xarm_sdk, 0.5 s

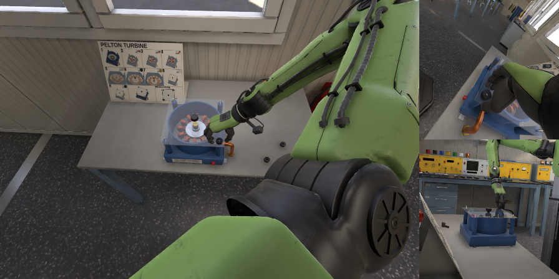R 374 -293 175, 0 0 -100, 64 77 0, 40, tips 15 19 124, 24 74 125, 6 75 126, -10 40 66. Base. Head -37 57. Camera 106 -43 746, 43 -33 -84, -61 -80 0
arm.set_servo_cartesian([374.3, -293.0, 174.7, 179.9, 0.0, 140.3])
arm.set_gripper_position(354)
arm.move_thumb(14.9, 19.4, 124.3)
arm.move_index(23.5, 74.1, 125.5)
arm.move_middle(6.0, 74.6, 125.6)
arm.move_ring(-9.8, 40.2, 66.0)
base.move(0.0, 0.0, 0.0)
head.move(-37.3, 57.3)

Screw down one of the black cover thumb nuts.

arm.set_servo_cartesian([373.1, -292.6, 177.6, 183.0, 2.5, 160.9])
arm.set_gripper_position(352)
arm.move_thumb(14.8, 18.8, 124.3)
arm.move_index(23.5, 73.4, 125.0)
arm.move_middle(5.5, 74.0, 125.6)
arm.move_ring(-9.8, 40.4, 65.9)
base.move(-0.1, 0.0, 0.0)
